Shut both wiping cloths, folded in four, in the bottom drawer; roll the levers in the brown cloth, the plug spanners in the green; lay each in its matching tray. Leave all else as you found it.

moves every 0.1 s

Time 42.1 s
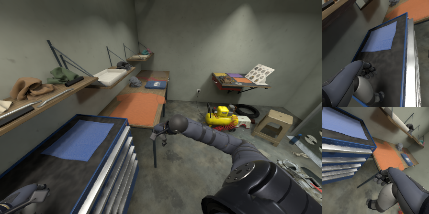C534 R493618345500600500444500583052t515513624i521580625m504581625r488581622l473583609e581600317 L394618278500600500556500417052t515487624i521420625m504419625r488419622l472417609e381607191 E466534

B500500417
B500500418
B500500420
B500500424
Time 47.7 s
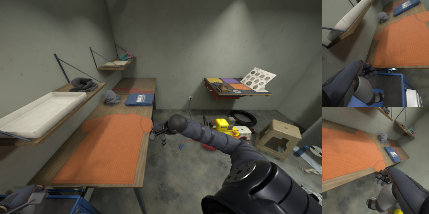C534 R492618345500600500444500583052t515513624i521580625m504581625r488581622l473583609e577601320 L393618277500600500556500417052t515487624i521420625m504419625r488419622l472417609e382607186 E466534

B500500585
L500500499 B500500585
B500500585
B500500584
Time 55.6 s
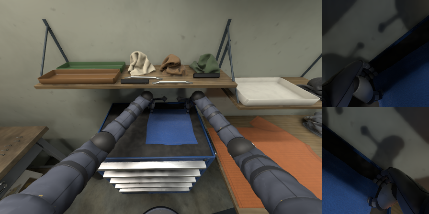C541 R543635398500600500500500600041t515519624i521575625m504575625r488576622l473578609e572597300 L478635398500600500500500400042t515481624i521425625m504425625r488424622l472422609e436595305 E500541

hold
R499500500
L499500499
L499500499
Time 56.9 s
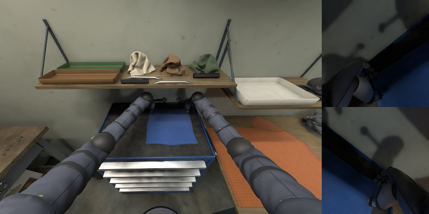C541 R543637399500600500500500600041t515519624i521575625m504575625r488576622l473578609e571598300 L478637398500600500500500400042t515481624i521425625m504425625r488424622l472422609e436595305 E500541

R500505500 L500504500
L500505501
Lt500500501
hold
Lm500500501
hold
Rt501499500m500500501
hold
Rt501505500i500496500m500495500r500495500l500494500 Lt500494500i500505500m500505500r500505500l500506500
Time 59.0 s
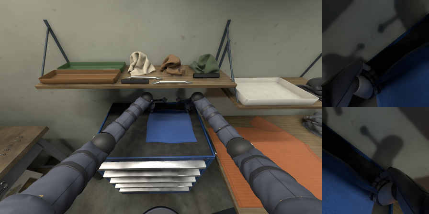C541 R543637399500600500501500600012t515532625i521560625m504557625r488557622l472558609e571598300 L478637399500600500500500400011t515468624i521440625m504444625r488443622l473442609e436596306 E500541

R501506501t500506500i500496500m500495500r500494500l500495500 Lt500495500i500504500m500505500r500505500l500505500
Ri500496500m500495500r500494500l501495500 L499505501t500494500i500504500m500505500r500506500l500505500
Rt500506500i500496500m500495500r500494500l501495500 Lt500494500i500504500m500505500r500506500l500505500
Rt500508499i500495500m500494499 Lt500493499i500505500m500505500l500504500
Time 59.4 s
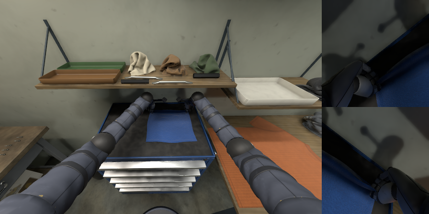C541 R543637399500600500500500600005t515535625i521556626m504554626r488549622l472551609e571598300 L478637399500600500500500400004t515466625i521445625m504448626r488450622l472449609e436595306 E500541

Rt500503499i500495500m500499499 Lt500498499i500505500m500506499
Ri500494499l500499500 Li500506499m500501499
Ri500493498 Li500507499r500501500
Rt501508498i500496499m500497499 Lt501490498i500503499m500503499
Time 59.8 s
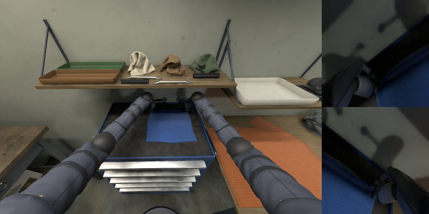C541 R542637399500600500500500600004t515534625i521553626m504553626r488547622l473549609e571598300 L478637399500600500500500400003t515467625i521449626m504449626r488453622l472451609e436595305 E500541

Rt501513497i500495498m500496499 Lt501486497i500504498m500505499
Rt501516495i500493497m500495498 Lt501484496i500505498m500505498
Rt501518495i499492497 Lt501482494i500506497m501506497
R501505500501500500500t502523492i499489496m501494497 L499504500501500500500t502475491i499510495m501508496
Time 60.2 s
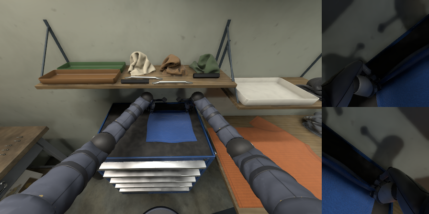C541 R542637399500600500500500600002t515536625i521553626m504553626r488547622l473549609e571598300 L478637399500600501500501400001t515466625i521450625m504450626r488453622l472451609e436595306 E500541

R501503499502500500500t503526490i499487494m501493496 L499502500503500500500t502472490i498511495
R502500499504500500500 L499500500504500500500
R502497498506500500500 L499497499505500500500m501508496
R502494497507500500500m500493497 L499493497507499500500i500512495
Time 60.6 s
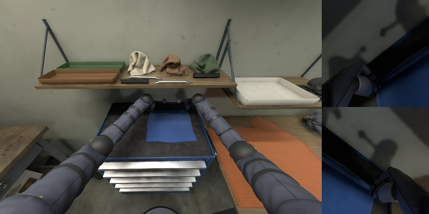C541 R543636397500600507500493600000t517538625i523554626m504553626r488547622l473549609e574600297 L478636398500600507500507400000t514465625i519450625m504450626r488453622l472451609e434598303 E500541

R501491495507500500500i497486495 L499490495508499500500
R501488494508500500500 L500489494508500500500
R501488493508500500500 L500490493508500501500
R501488492508500500500 L500489492508500500500
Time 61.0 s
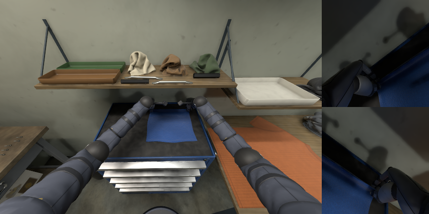C541 R543631396500598519500481598000t516538625i521554626m503552626r488547622l473549609e578604292 L478631396500598520500520402000t515463625i520447626m504450627r488453622l472451609e430602300 E500541

R500488490508500500500 L499488491508500500500t503474490
R500487487508500500500 L499486488508500500500
R501486485508500500500 L500485485508500500500m501510495
R501486483508500500500 L499487482508500500500
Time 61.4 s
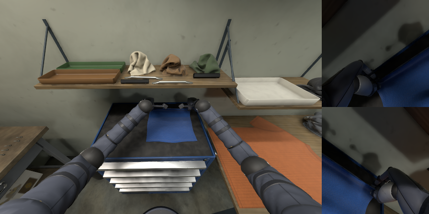C541 R543625390500595531500469595000t516539625i521554626m503553626r488547622l473549609e583607286 L478625391500595531500531405000t515463625i520447626m504449627r488453622l472451609e425607295 E500541

R500488481508500500500 L499489481507500500500
R500490480507500500500 L499492480507500500500
R501492479506500500500m501493496 L500493479507500500500e488509487
R501494478506500500500i499485494 L501494478506500500500
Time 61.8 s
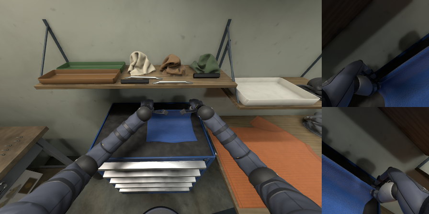C541 R543620382500591541500459591000t516539625i521554627m504553626r488547622l473549609e587611278 L478621382500591542500542409000t515463625i520447626m505449627r488453622l472451609e420611289 E500541

R500495477505500500500 L501494478505500500500
R500496477505500500500e511505482 L500496477504500500500
R500497476505500500500e511504481 L500496477505500500500
R500499476504500500500 L500499477505500501500
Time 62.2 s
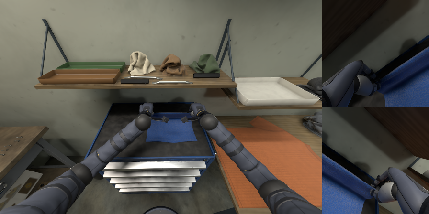C541 R543619372500588548500452588000t516539625i523554627m504553626r488547622l473549609e592614270 L478619372500588548500548412000t515463625i520447626m505449627r488453622l472451609e416615284 E500541

R500501477504500500500 L500501477504500501500
R500504478504500500500 L501504477504500500500
R500507478504500500500 L501507478504500500500
R499509480504500500500 L500509480503500500500
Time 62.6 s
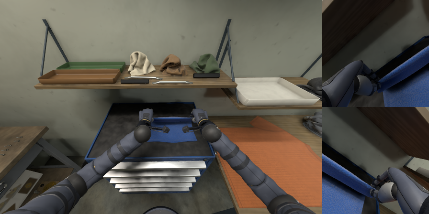C541 R543621362500585553500447585000t516539625i523554627m504553626r488547622l473549609e594617260 L478621363500585553500553415000t515462625i520447626m505449627r488453622l472451609e413619276 E500541

R499510483503500500500 L499509483503500500500e492505486
R499508487502500500500 L500508487503500500500
R499507491502500500500 L500507491
R500504495 L500504495
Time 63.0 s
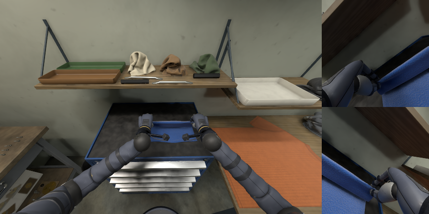C541 R543624357500583556500444583000t516539625i523554627m504553626r488547622l473549609e595619252 L478624358500583556500556417000t515462625i520447626m505449627r488453622l472451609e411622271 E500541

hold
hold
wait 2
R499509495501500500500 L499508495502500500500
R499518491503500499500 L499515490503500500500
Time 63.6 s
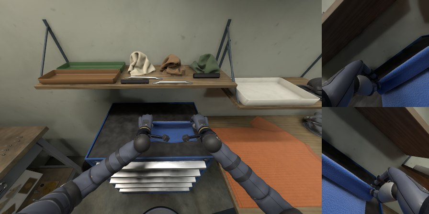C541 R543625357500583556500444583000t516539625i523554627m504553626r488547622l473549609e595620250 L478625357500582557500557418000t515462625i520447626m505449627r488453622l472451609e411622269 E500541

R498521488504500499500e497506479 L499519488504500500500
R498518489504500500500 L499517489504500500500
R499512493 L499512494
hold
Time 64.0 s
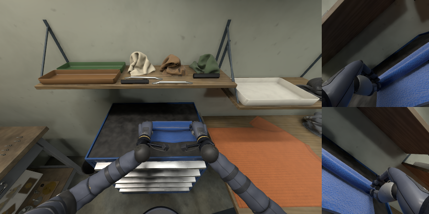C541 R542633353501580560500440580000t516539625i523554627m504553626r488547622l473549609e593622243 L478632353500580560500560420000t515462625i520447626m505449627r488453622l472451609e409625263 E500541

hold
L500500500
hold
hold
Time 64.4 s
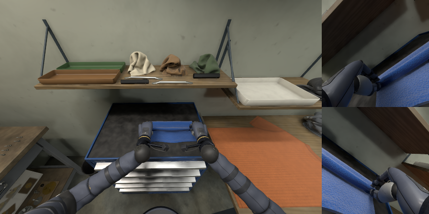C541 R542633353501580560500440580000t516539625i523554627m504553626r488547622l473549609e593622242 L478632353500580560500560420000t515462625i520447626m505449627r488453622l472451609e409625263 E500541

Rt501522491i497486494r500501500 Lt502476490m500510495r500499500
Rt500512495i498495497m500500498r499508501l498507501 Lt501487494i501505497m499501497r499492501l498494501
Rt499494499i499511500m500511499r499516501l498518501 Lt500505498i501490500m499488498r499480502l498483501
Rt499482500i500511498m500519500r500523500l499520500 Lt500516500i501482499m500483500r500479501l500476500
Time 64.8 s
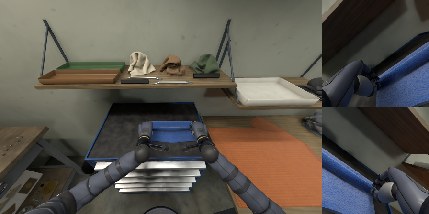C541 R542633353501580560500440580001t516540624i521556626m504555626r487551622l471553610e593622242 L478632353500580560500560420001t515462624i521445626m504447626r487449622l471448610e409625263 E500541

Rt499480501i500515499m501517500r500519500l502518499 Lt500518500i500482499m501486499r501481500l501482499
Rr501510499l502508499 Li500489499m500488499r501491498
Rt500495500m500503500r500504499l501505500 Lt500505500m500494499l501496499
Rl500502500 Ll501498500
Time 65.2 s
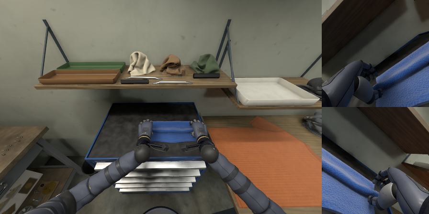C541 R542633353501580560500440580037t515521624i521572625m504573625r487572622l472573609e593622243 L478632353500580560500560420037t515479624i521427625m504428625r488427622l472426609e409625263 E500541

Rr500501500
hold
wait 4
R500499495499500500500 L501500495
R500499490498500500500 L501500490498500500500
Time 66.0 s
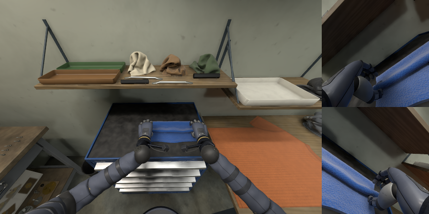C541 R542633351501580559500441580037t515521624i521573625m504573626r487573622l472575609e594622242 L478632352500580560500560420037t515480624i521427625m504428625r488427622l472425609e409625262 E500541

R501498485497500500500 L500500485497501500500i500501500
R500497482496500500500 L499499482496501500500e495500495
R502495479495500500500 L500497479494500500500e496501495
R504494478494500500500 L500495478493500499500e498501496
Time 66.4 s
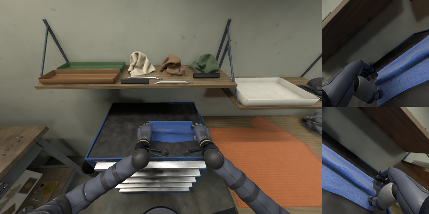C541 R543631344500583555500445583037t515521624i521573625m504573626r487573622l472575609e597620239 L478632345500583555499555417037t515480624i521428625m504428625r488427622l472425609e408625260 E500541

R505493482492500500500 L500494482492500500500
R505492487491500500500 L498493486492500500500
R505491490491500500500 L497492489491500500500
R506491491491500500500 L496492489491500500500
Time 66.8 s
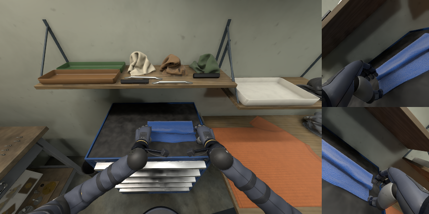C541 R545628337500590543500457590037t515521624i521573625m504573626r487573622l472575609e602616240 L477629337501590543499543410037t515480624i521428625m504428625r488427622l472425609e408625260 E500541

R507490491491500500500 L497490490491500500500
R508489491491500500500 L497488491491500500500
R509487493491500500500 L496487492491500500500
R509486495491500500500 L494487494491500501500
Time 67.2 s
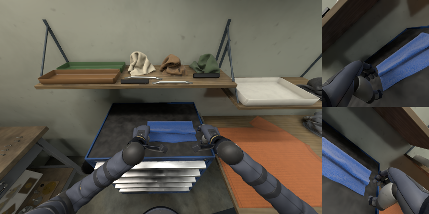C541 R549623333500595531500469595037t515521624i521573625m504573626r487573622l472575609e606612244 L475624333501595531500531405037t515480624i521428625m504428625r488427622l472425609e409625264 E500541

R508487496492500500500 L493487497492500501500
R508489497493500500500 L493488498493500500500
R507491498494500500500 L495489499494500500500
R506492500496500500500 L496492499495500500500
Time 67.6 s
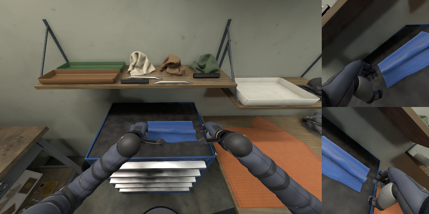C541 R552619331500598522500478598037t515521624i521573625m504573626r487573622l472575609e609608248 L473619331501598521499521402037t515480624i521428625m504428625r488427622l472425609e412623268 E500541

R503496500 L498495500
R501499500499500500500
hold
hold
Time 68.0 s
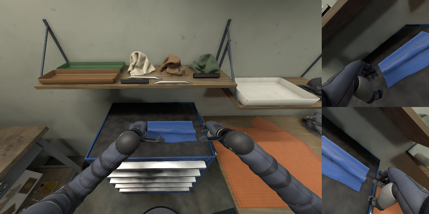C541 R552618331500598520500480598037t515521624i521573625m504573626r487573622l472575609e609608249 L472618331500598520499520402037t515480624i521428625m504428625r488427622l472425609e412623270 E500541

R497500504498500500500 L502501505498500500500e501497507
R494501508495500500500 L503501510495500500500
R492502511493500500500 L504501515493500500500
R491502513492500500500 L506502517492500500500
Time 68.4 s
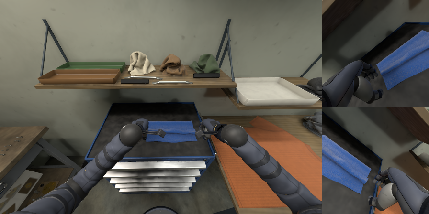C541 R550618334500599513500487599037t515521624i521573625m504573626r487573622l472575609e606609255 L474619336500599512499512401037t515480624i521428625m504428625r488427622l472425609e414621274 E500541

R489503515490500500500 L506503519491499500500
R489505517489500500500 L506504519489499500500
R489507517489500500500 L506505520489500500500
R489508517489500500500 L506507521489500500500
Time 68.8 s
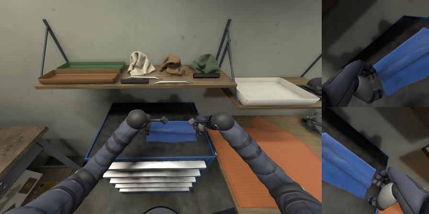C541 R545621341500600496500504600037t515521624i521573625m504573626r487573622l472575609e598610268 L476621344500600496500496400037t515480624i521428625m504428625r488427622l472425609e421618282 E500541

R490509517489500500500 L505509520489500500500e507487519
R492511516489500500500 L504511519490500500500e500483520
R494515514490500499500 L502516517491500500500e496484517
R496519512492500500500 L502519515492500500500e497488512
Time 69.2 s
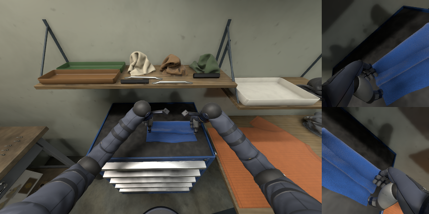C541 R542627347500598480500520598037t515521624i521573625m504573626r487573622l472575609e591609278 L478627351500598481500481402037t515480624i521428625m504428625r488427622l472425609e423612289 E500541

R498519509494500500500 L502518511494500500500e500493507
R499514506496500500500 L501513507496500500500
R499507503 L501507503498500500500
R500502500
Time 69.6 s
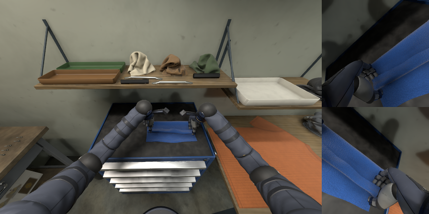C541 R541632349500597475500525597037t515521624i521573625m504573626r487573622l472575609e588609279 L479632353499597475500475403037t515480624i521428625m504428625r488427622l472425609e423610292 E500541

hold
hold
hold
L500501500
R500501500
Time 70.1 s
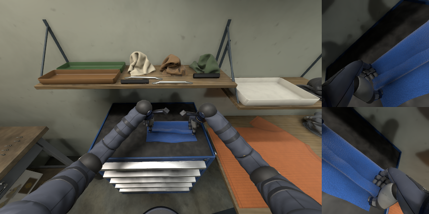C541 R541632349500597475500525597037t515521624i521573625m504573626r487573622l472575609e588610279 L479632353500597475500475403037t515480624i521428625m504428625r488427622l472425609e423610292 E500541

hold
L500501499
hold
R500501500
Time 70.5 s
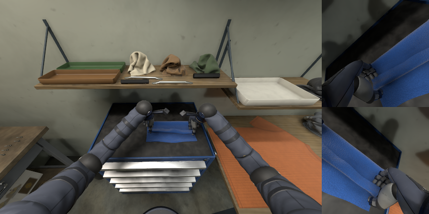C541 R541632349500597475500525597037t515521624i521573625m504573626r487573622l472575609e588610279 L479632353500597475500475403037t515480624i521428625m504428625r488427622l472425609e423610291 E500541

hold
R500501499 L500501500
hold
hold
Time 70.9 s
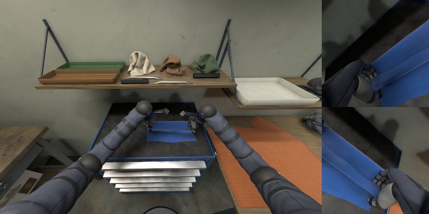C541 R541633349500597475500525597037t515521624i521573625m504573626r487573622l472575609e588610279 L479633353500597475500475403037t515480624i521428625m504428625r488427622l472425609e423611291 E500541

hold
R500502500 L500502500
R500503500 L500503499
R500503498 L499503497
R500501495 L499502495
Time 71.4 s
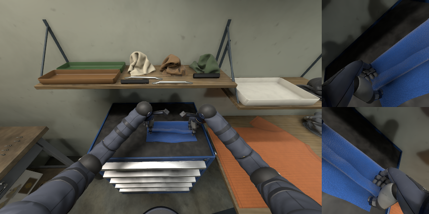C541 R541634349500597475500525597037t515521624i521573625m504573625r487573622l472575609e588610278 L479634353500597475500475403037t515480624i521428625m504428625r488427622l472425609e423611291 E500541

R500501493 L500501494
R500501492m500499500 L500500493
R500500492 L500500492i500499500
R500500492 L500501492
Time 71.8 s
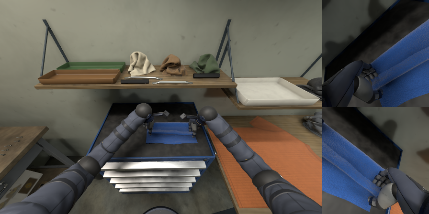C541 R541634346500597476500524597037t515521624i521573625m504572625r487573622l472575609e590611276 L479634350500597476500476403037t515480624i521428625m504428625r488427622l472425609e422612289 E500541

R500501492 L500501492i500499501m500500501
R499501492 L500500492
R500500492 L500500492
R500500492 L500501492
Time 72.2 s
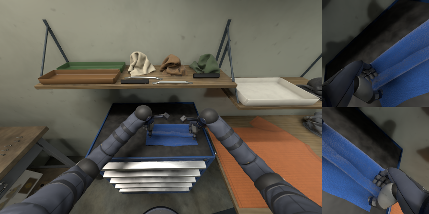C541 R541634342500597476500524597037t515521624i521573625m504572625r487573622l472575609e591612274 L479634347500597476500476403037t515480624i521427626m504427626r488427622l472425609e422613288 E500541

R500500493 L500501493
R500500494m500501499 L500501493i500501500
R500500495 L500501495
R500500496 L500501496i500500499m500500499
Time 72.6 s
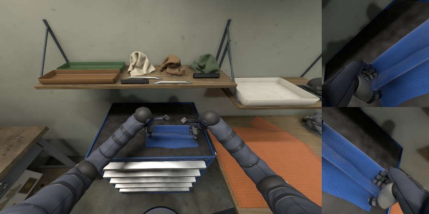C541 R541634340500597476500524597037t515521624i521573625m504573625r487573622l472575609e592612273 L479634344500597476500476403037t515480624i521428626m504428626r488427622l472425609e421614286 E500541

Li500500499
Rm500500501
L500500500
hold
R500499500 L500499500
R500495499 L500496500m500499501
